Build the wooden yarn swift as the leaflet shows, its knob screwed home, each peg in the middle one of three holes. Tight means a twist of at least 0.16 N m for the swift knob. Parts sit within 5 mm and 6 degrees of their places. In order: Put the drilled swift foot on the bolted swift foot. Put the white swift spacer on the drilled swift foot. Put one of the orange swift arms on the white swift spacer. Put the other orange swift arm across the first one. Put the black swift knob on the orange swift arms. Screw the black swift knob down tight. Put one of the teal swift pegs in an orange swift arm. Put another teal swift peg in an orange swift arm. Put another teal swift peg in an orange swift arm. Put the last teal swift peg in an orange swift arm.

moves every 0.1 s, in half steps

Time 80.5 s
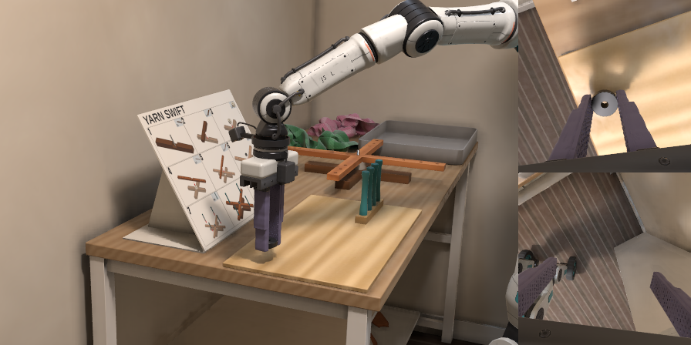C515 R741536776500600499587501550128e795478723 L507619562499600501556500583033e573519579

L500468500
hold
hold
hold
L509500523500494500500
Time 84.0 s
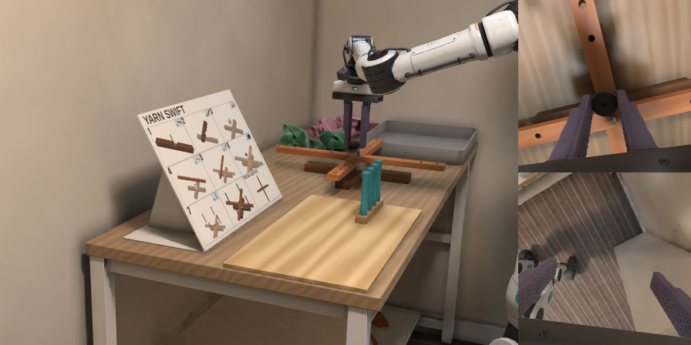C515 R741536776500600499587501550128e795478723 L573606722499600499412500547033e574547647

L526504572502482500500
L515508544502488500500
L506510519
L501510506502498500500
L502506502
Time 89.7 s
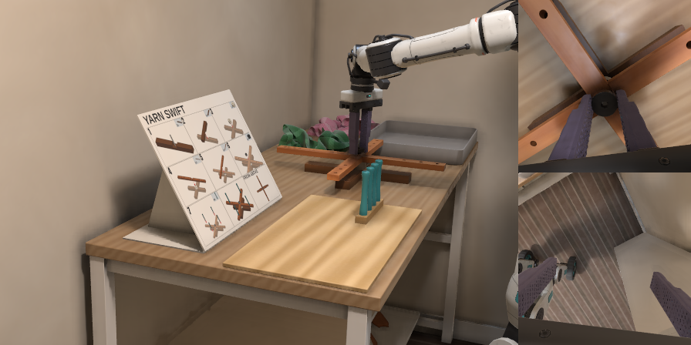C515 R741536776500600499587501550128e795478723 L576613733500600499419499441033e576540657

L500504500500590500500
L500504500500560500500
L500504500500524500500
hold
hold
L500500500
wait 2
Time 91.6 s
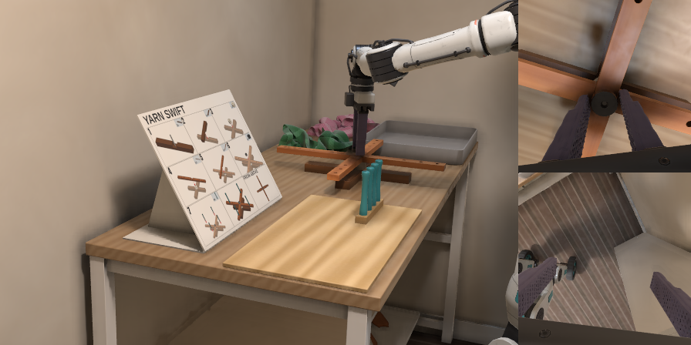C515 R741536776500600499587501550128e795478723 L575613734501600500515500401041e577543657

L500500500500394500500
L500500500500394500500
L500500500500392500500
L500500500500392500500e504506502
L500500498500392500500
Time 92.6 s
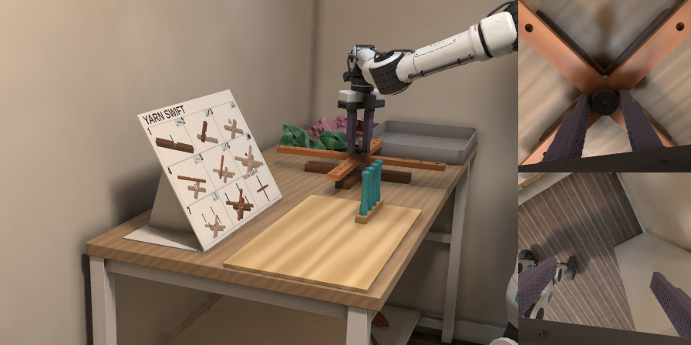C515 R741536776500600499587501550128e795478723 L573613731499600501582500558041e579549657

L500500500500394500500
L500500500500394500500
L500500500500392500500
L500500500500392500500
L500500500500394500500
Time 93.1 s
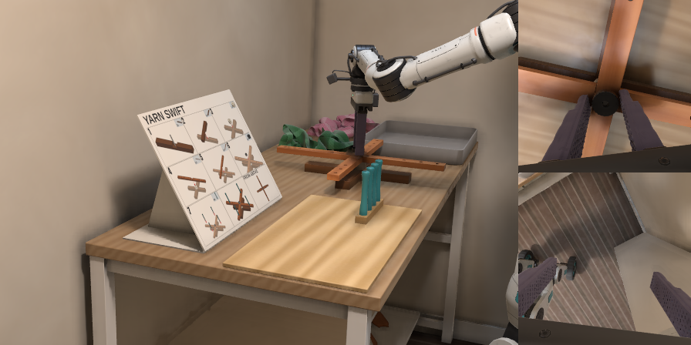C515 R741536776500600499587501550128e795478723 L574613730499600500494500600041e582552657

L500500500500394500500e506510501
L500500500500392500500
L500500500500392500500
L502500500502392500500
L500500500500400500500
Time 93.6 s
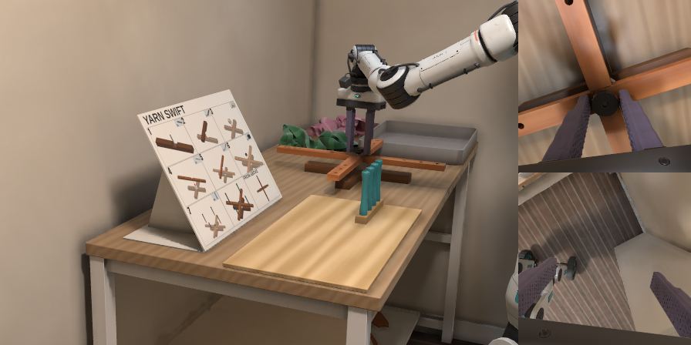C515 R741536776500600499587501550128e795478723 L576613730499600500412500547041e585556658

L500500500500438500500
hold
hold
L500500498500500500482
hold
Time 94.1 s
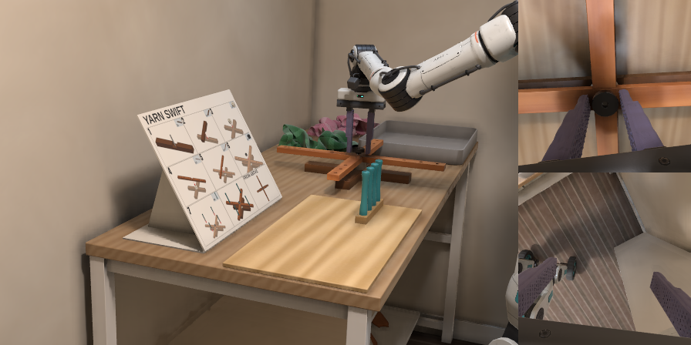C515 R741536776500600499587501550128e795478723 L576613731499600500405500531041e586558658

hold
L500502500
L500502500500508500500
L500502500500546500500e490488497
L500502500500588500500
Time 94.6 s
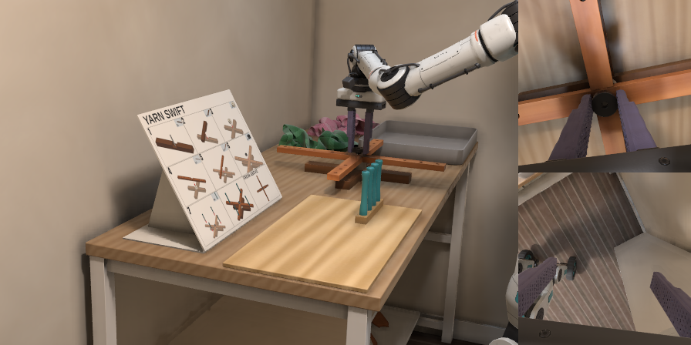C515 R741536776500600499587501550128e795478723 L576613730499600500415500553033e585557658

L500502500500606500500
L500502500500608500500
L500502500500608500500
L502502500500608500500
L502502500500608500500e487482494
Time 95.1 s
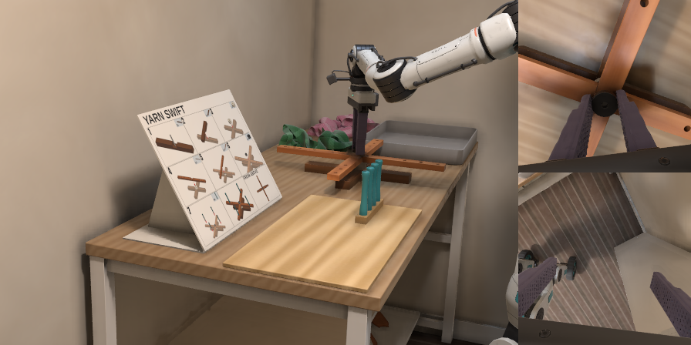C515 R741536776500600499587501550128e795478723 L574613730499600500500500600033e583553658

L502502498500608500500
L500502498500608500500
L500502498500610498500
L500502498500610498500
L500502498500608500500
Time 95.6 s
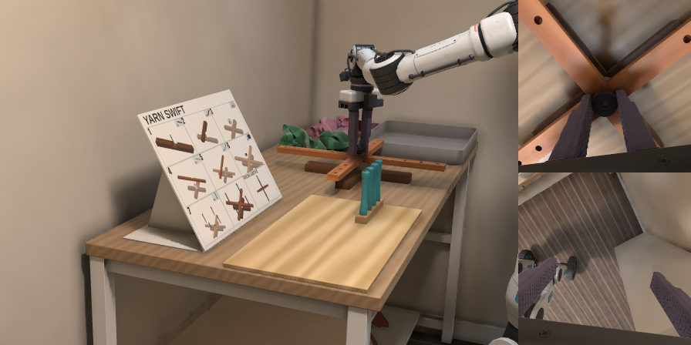C515 R741536776500600499587501550128e795478723 L573613731500600501580500559033e580549657

L500502498500608500500
L498502498500608500500e491484495
L498502498500608500500
L498502498500608500500
L496502498500608500500
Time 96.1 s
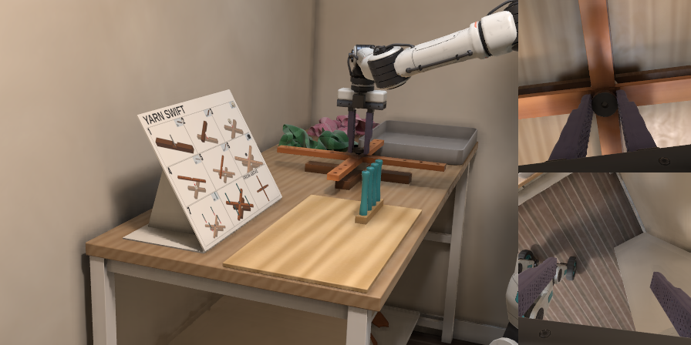C515 R741536776500600499587501550128e795478723 L573613733500600501588500453033e578545657

L496502500500608500500
L496502500500608500500
L496502500500608500500
L496502500500608500500
L496502500500608500500e494486499
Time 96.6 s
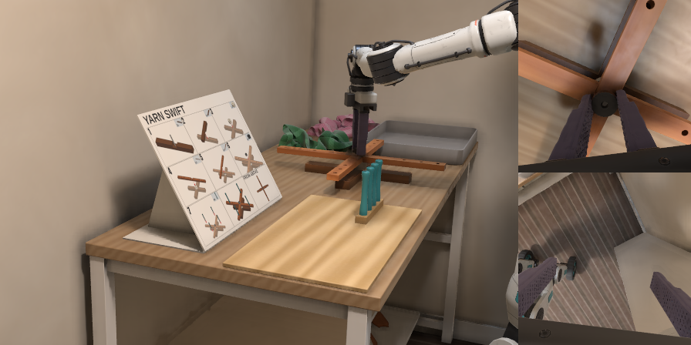C515 R741536776500600499587501550128e795478723 L575613734501600500515500401033e577543657

L496502500500608502500
L496502502500608502500
L496502502500610500500
L496502502500610500500
L498502502500608502500
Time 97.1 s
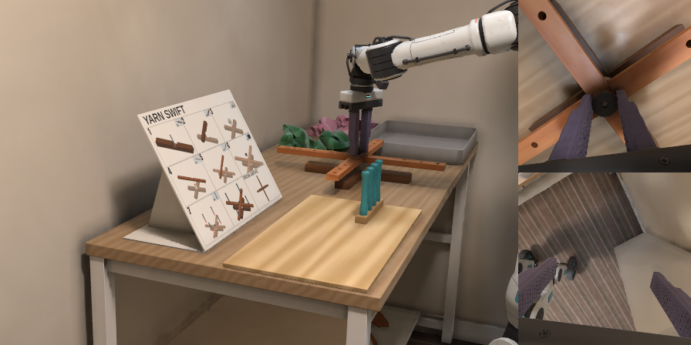C515 R741536776500600499587501550128e795478723 L577613732501600499417500444033e576541657

L498502502502600502500
L498502504500562500500e500490504
L498502504500522500500
hold
hold
L500500500500500500500
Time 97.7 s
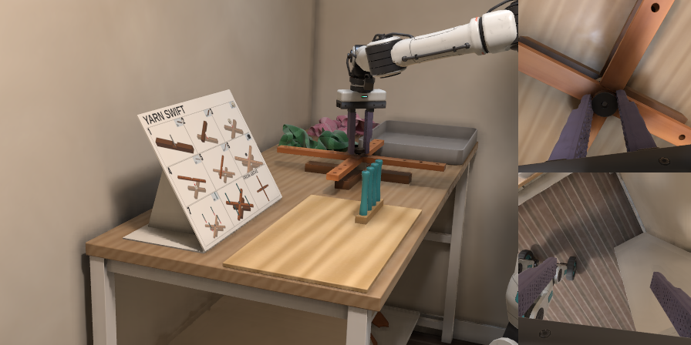C515 R741536776500600499587501550128e795478723 L577613732500600499402500480033e576539657

hold
hold
hold
L498502502500500500514
L498502502500492502508
L498500502502454502500
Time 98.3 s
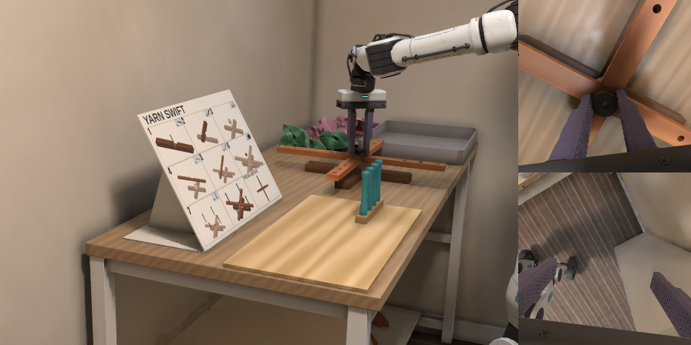C515 R741536776500600499587501550128e795478723 L577613732500600499403500478033e576539657

L498500504502412500500
L500500502500394500500
L500500500500392500500
L500500500500392500500
L500500500500390500500e502502502
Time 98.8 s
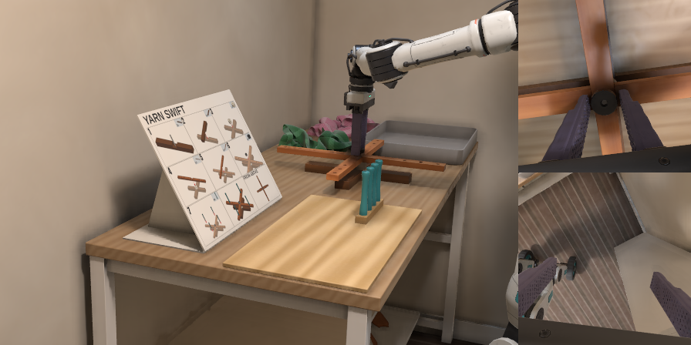C515 R741536776500600499587501550128e795478723 L575613734501600500470500405041e577542657

L502500500500390500500
L500498502500392500500
L500500500500392500500
L500500500500392500500
L502502500500392500500
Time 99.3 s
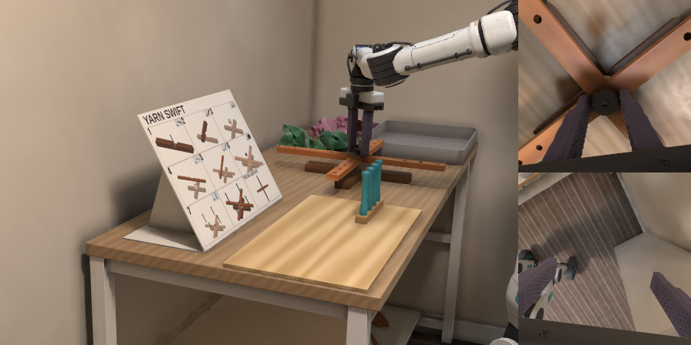C515 R741536776500600499587501550128e795478723 L574613734500600501566500425041e578544657

L500500500500392500500e502506500
L500500500500392500500
L498500500500390500500
L500500498500390498500
L500500500500392498500
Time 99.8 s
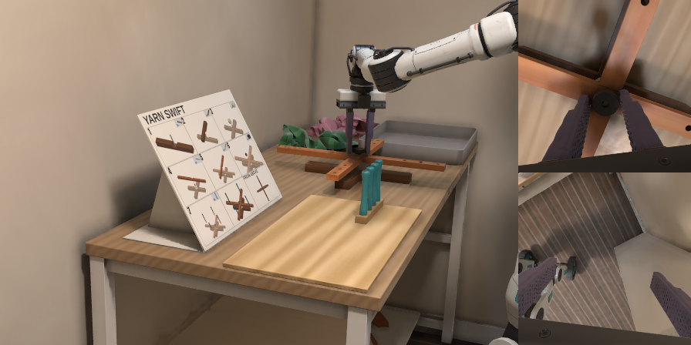C515 R741536776500600499587501550128e795478723 L572613732500600501598500519041e579547657

L502500500500392500500
L502502500500392500500e504508500
L500500500500392500500
L498498500500392500500
L502500500500392500500
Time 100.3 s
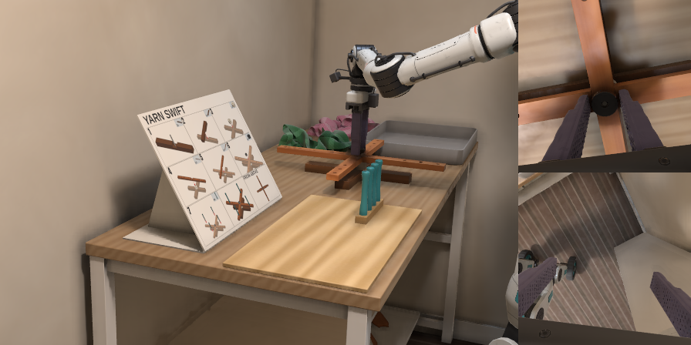C515 R741536776500600499587501550128e795478723 L573613730499600501535500594041e581550657

L502500500500392500500
L500500500500392500500
L500502500500390500500e508510501
L500502500502390500500
L500500500500392500500
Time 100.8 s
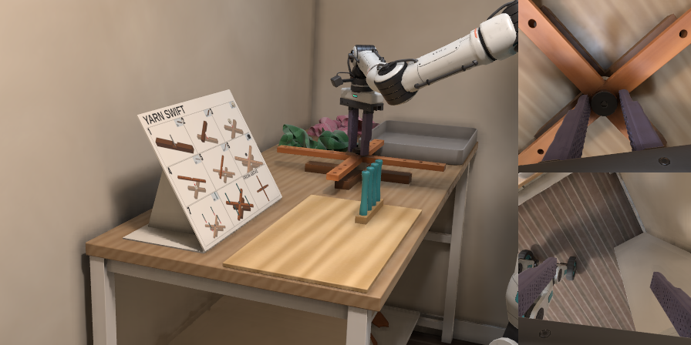C515 R741536776500600499587501550128e795478723 L575613730499600500437499578041e583554658

L500500500500392500500
L500500500500400500500
L500502500500438500500
L500500502500478500500
L500500500
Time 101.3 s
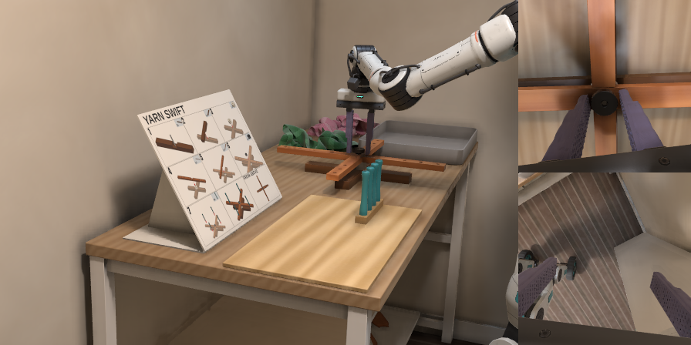C515 R741536776500600499587501550128e795478723 L576613731500600499404500530041e586557659

L500500500500500500482
hold
hold
hold
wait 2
L498500500500508500500
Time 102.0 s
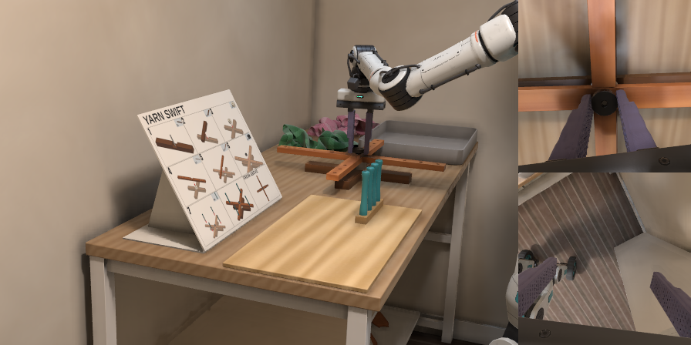C515 R741536776500600499587501550128e795478723 L576613731500600499405500530033e586557659

L498500500502546500500
L498500500502586502500e483484492
L498500500500606502500
L498500500500608500500
L498500500500608502500
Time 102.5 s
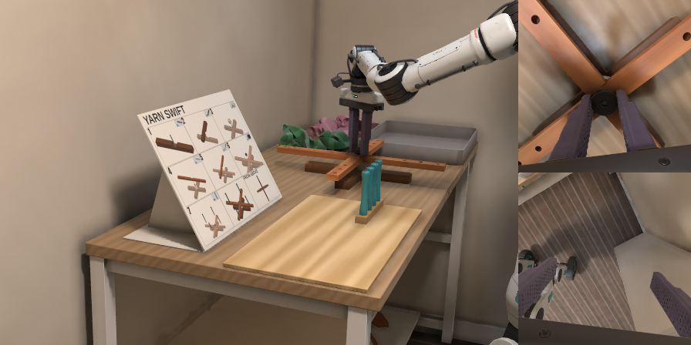C515 R741536776500600499587501550128e795478723 L575613730500600500442500581033e583554658

L498500500500608502500
L498500500500608500500
L498500500500608500500
L498500500502610500500e486482496
L498500500502610500500
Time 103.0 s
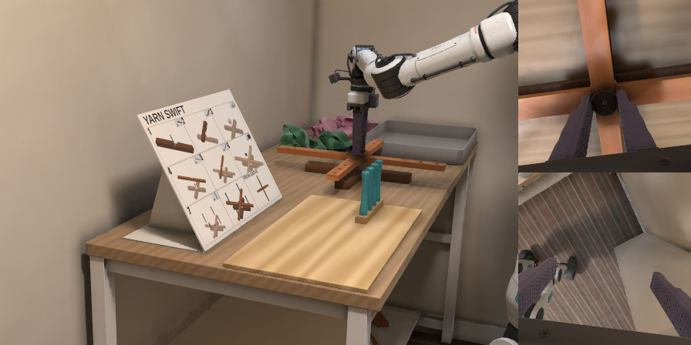C515 R741536776500600499587501550128e795478723 L573613730500600501549500587033e581550657

L498500500502608502500
L498500502502608500500
L498500502500608500500
L500500502500608500500
L500500502502608500500
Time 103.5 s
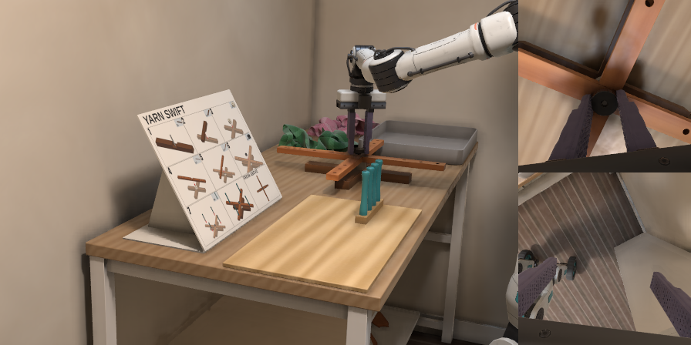C515 R741536776500600499587501550128e795478723 L573613732501600501600499503033e579547657

L500500502500608500500e492482497
L500500502500610502500
L500500502500610500500
L500500500500608500500
L500500500500608500500
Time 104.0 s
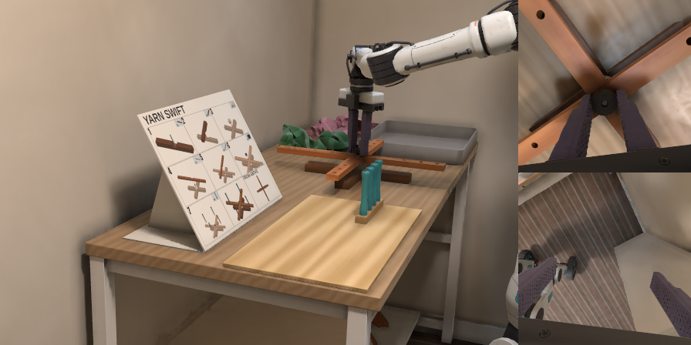C515 R741536776500600499587501550128e795478723 L574613734501600500555500416033e577544657

L500500500500608500500
L500500500500608500500
L500500500500610500500
L500498500500610500500e494484497
L500498500500608500500
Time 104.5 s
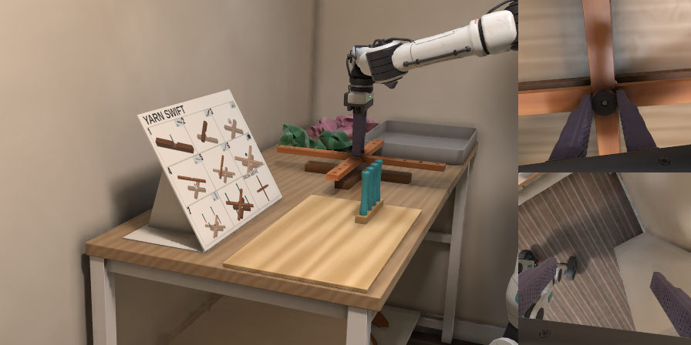C515 R741536776500600499587501550128e795478723 L576614734501600500456500410033e577541657

L500500498500608502500
L500500498500608502500
L500500498500602500500
L500500498500564500500
hold
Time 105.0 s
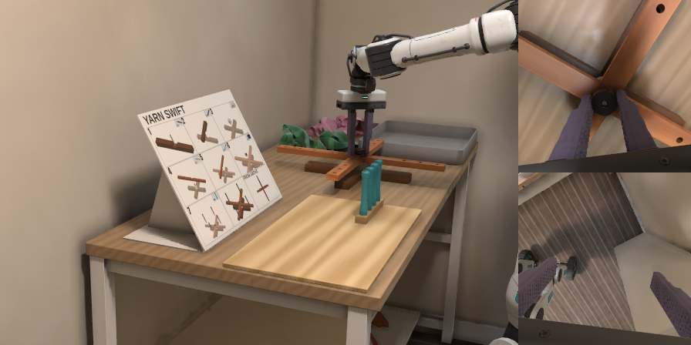C515 R741536776500600499587501550128e795478723 L576614732500600499403500475033e576540657

hold
hold
L498500498500500500514
L498500498500492500508
L498498498500454500500
L498498498500412500500
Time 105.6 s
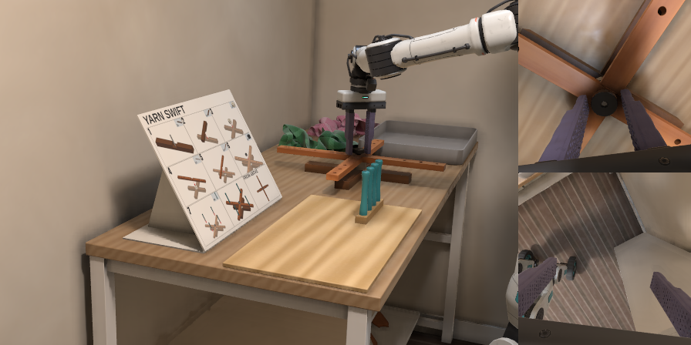C515 R741536776500600499587501550128e795478723 L576613732500600499406500465047e576540657

L500498500500394500500e500502500
L502498500500392500500
L500498500500392500500
L500500498500392500500
L500502500500392500500
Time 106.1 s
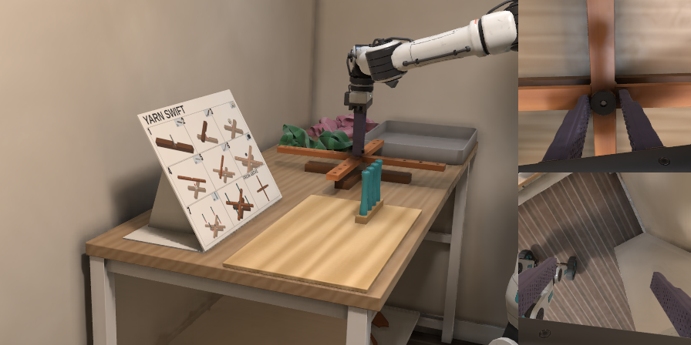C515 R741536776500600499587501550128e795478723 L575613733501600499471500404041e576542656

L502502500500392500500
L500500500500392500500e502504500
L500500500500392500500
L500500500500392500500
L502500500500392500500
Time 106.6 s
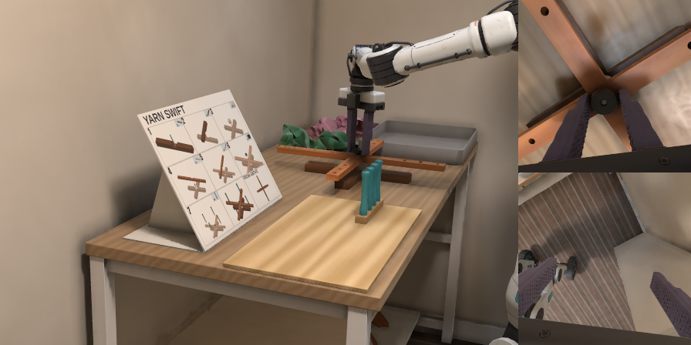C515 R741536776500600499587501550128e795478723 L574613733501600500566500425041e577545656

L502500502500392500500
L500500500500392500500
L498500498500392500500e502506500
L500500500500392500500
L500500500500392500500
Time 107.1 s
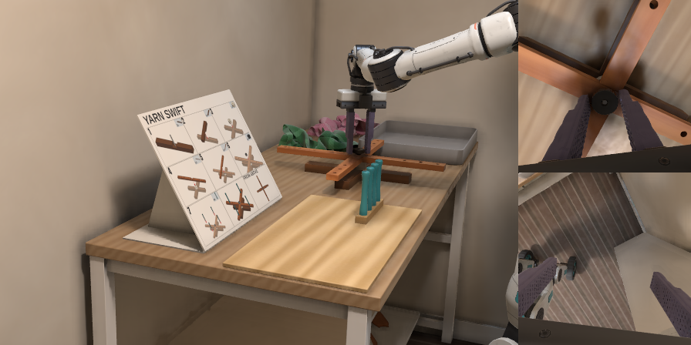C515 R741536776500600499587501550128e795478723 L572613732500600501596500528041e579547657

L500502500500392498500
L500500500500392500500
L500500500500392500500e506508501
L500500500500392500500
L500500500500392500500
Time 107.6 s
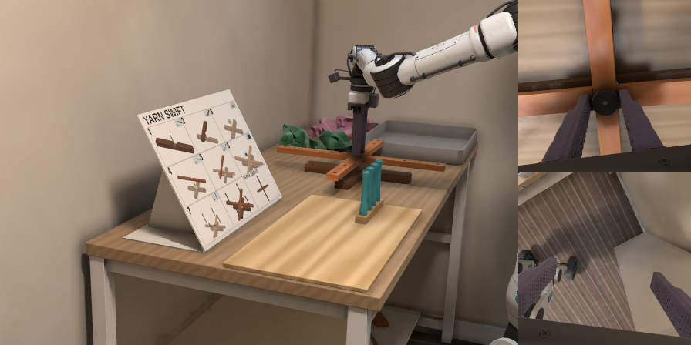C515 R741536776500600499587501550128e795478723 L573613730499600501526500597041e581551657

L500500500500392500500
L500500500500392500500
L500500500500392500500e506510501
L500502500500392500500
L500500500500392500500
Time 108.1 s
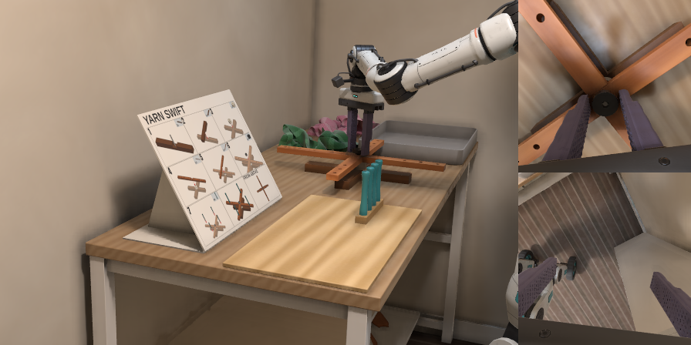C515 R741536776500600499587501550128e795478723 L575613730499600500431500572041e583554658

L502500500500398500500
L500500500500436500500
hold
hold
L500500502500500502482
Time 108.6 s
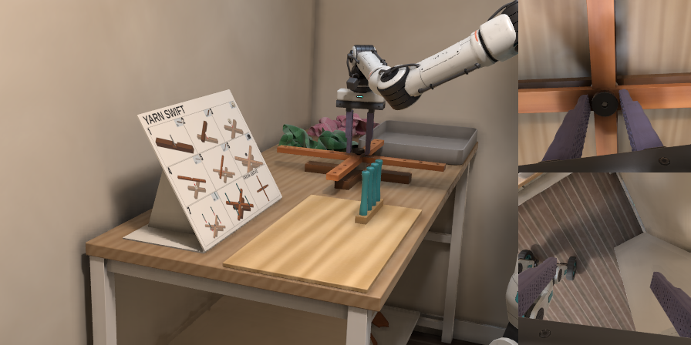C515 R741536776500600499587501550128e795478723 L576613730500600499405500531041e585557658

hold
hold
hold
hold
hold
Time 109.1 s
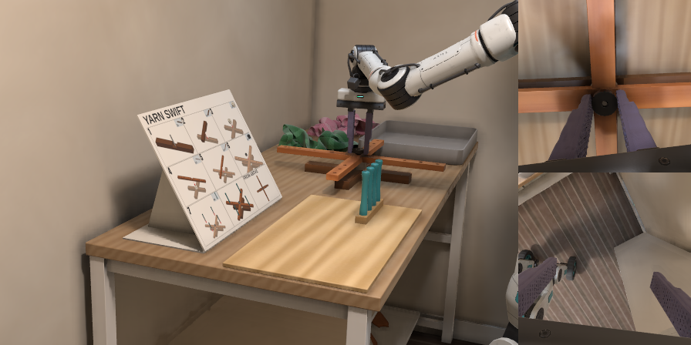C515 R741536776500600499587501550128e795478723 L576613731499600499405499531033e585557658

L500500500500508500500
L500500500500546500500
L500500500500588500500
L500500500500606500500
L498500498500608500500e483480494
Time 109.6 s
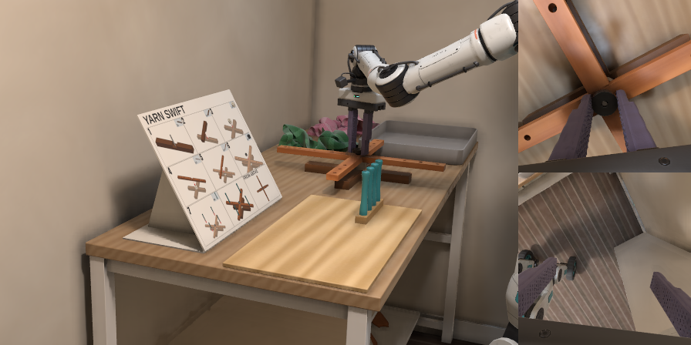C515 R741536776500600499587501550128e795478723 L575613730499600500427499569033e584555658

L500500498500608500500
L500500498500608500500
L500500498500608500500
L500500498498608500500
L500500498498608500500
